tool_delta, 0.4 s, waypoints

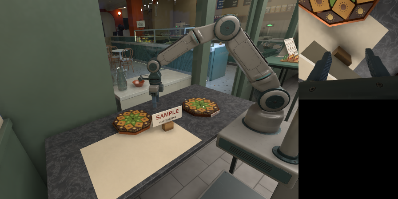R 17 399 763, 0 100 0, 26 0 96, 60. Base. Camera 1415, -3 44 90, 100 6 0

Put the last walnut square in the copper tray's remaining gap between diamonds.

done
